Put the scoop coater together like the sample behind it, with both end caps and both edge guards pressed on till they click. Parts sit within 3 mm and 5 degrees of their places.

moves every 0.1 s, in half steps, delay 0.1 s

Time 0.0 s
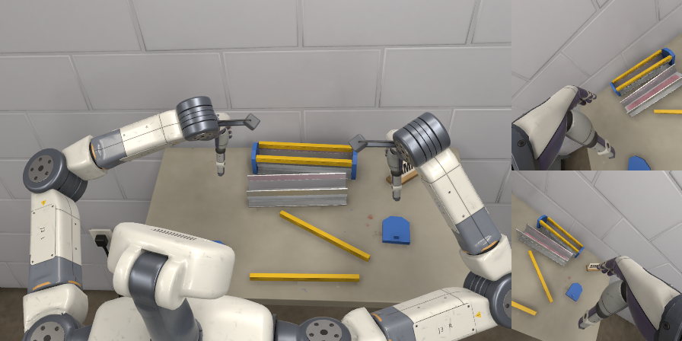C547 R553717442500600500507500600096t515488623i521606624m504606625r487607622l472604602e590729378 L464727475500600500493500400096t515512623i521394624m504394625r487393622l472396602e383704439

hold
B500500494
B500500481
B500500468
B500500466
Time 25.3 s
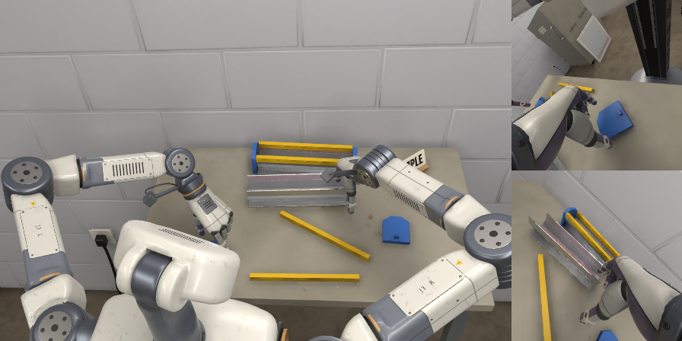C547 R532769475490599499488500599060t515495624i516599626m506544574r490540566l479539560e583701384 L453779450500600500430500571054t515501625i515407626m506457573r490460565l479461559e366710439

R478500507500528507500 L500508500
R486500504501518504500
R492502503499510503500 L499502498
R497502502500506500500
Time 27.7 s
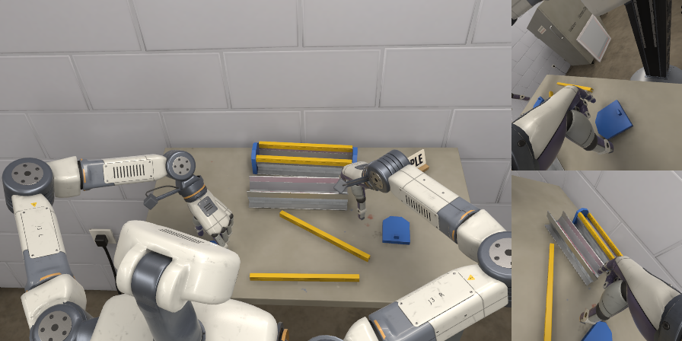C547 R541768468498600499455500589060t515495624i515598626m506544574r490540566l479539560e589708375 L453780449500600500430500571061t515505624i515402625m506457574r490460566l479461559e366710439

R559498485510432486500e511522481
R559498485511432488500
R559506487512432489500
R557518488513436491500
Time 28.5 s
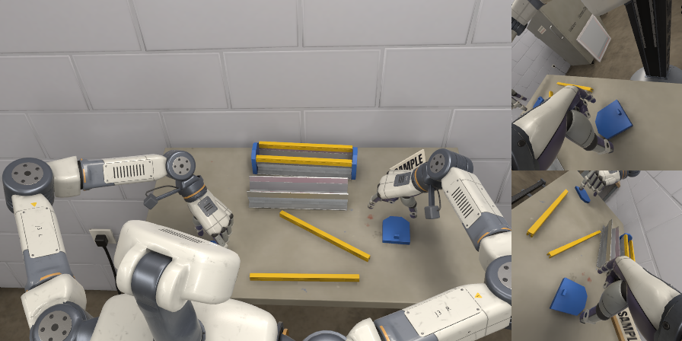C547 R563776464504598518403499526060t515495624i515598626m506544574r490540566l479539560e592719372 L452780449500600500430500571061t515505624i515402625m506457574r490460566l479461559e366710439

R515530497505480497500e497506507
R509518496503488498500e499506503
R505508497500494500500
hold
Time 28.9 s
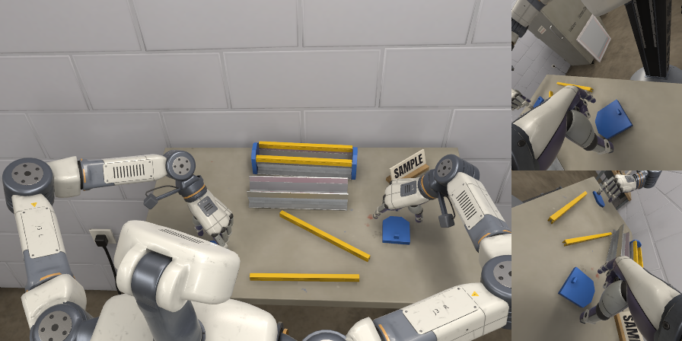C547 R566780463503598521401500515060t515495624i515598626m506544574r490540566l479539560e591720374 L452780450500600500430500571061t515505624i515402625m506457574r490460566l479461559e366710439

R500502500
hold
hold
R500512500t499505500i500496500 L499512503t500496501i500504501
R499524503 L499524506t500490501i500509501m500500498r500500499l500500499
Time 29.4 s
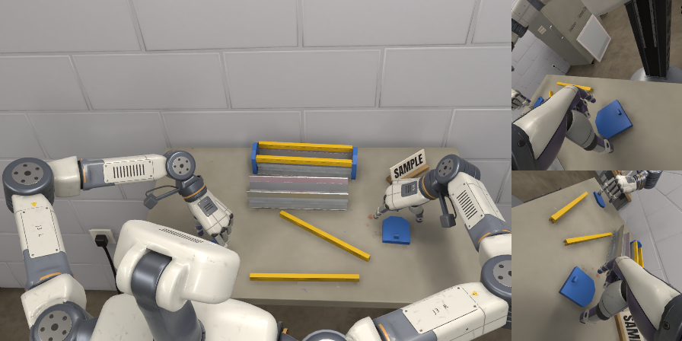C547 R566781463503598520401500515058t515496625i515597626m506544574r490540566l479539560e591720374 L452781450500600500430500571060t515504624i515402625m506457574r490460566l479461559e366711439

R498530504t500504500 L499532506t500496501i500503501m500499500r500500501l501500500
R498530504t500503500i500498500 L502532506t500492501i500507501m500500498r500499499l500500499
R498522501t501508501i501492501m500500498r500500498l500500498 L501524502t499500500i500500499m500500501r500500501l500500501
R500514500t500503500i500497500m500500499r500500499l501500500 L500514500t500493500i500508500m500500499r500500498l500500499
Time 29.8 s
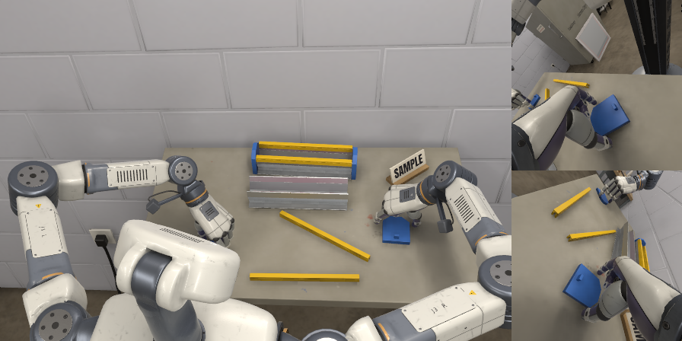C547 R565787464503598520401500515050t515503625i515591626m506544574r490540566l479539559e591722375 L453787451500600500430500571048t515496626i515411626m506456573r490460565l479461559e367714440

Rt500498500i500501500m500500501r500500501 L500506500500498500500t501488500i501512500m500500497r500500497l501500497
Rm500500501r500500501l500500501 Lt500502500i500499500m500500501r500500501l501500500
Rt500496499i500503499 L500504500t500507499i500493499l500500502
Rt500497499 Lt500509499i500491499r500500502l500500502
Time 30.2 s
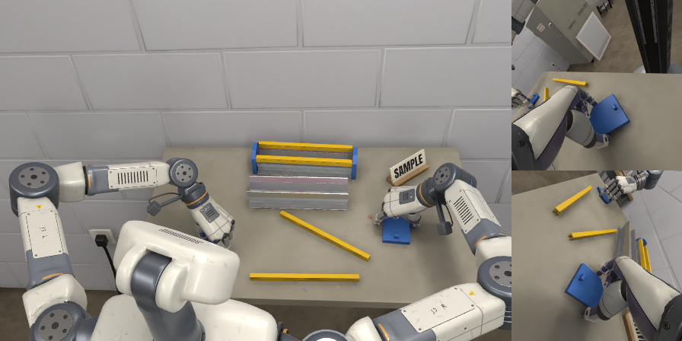C547 R565788464503598520401500515051t515501625i515592626m506544574r490540566l479539560e591723375 L453788451500600500429500571046t515495625i515411626m506457574r490460565l479461559e367715440

Rt500503500i500497500 Lt500507498i500492499
Rt500511501i500490501m500500497r500500497l501500498 Lt500492500i500510500
R500502500t501515501i501487501 Lt500489500
Rt501511500m500500497r500500497l501500497 Lt500488500i500512500
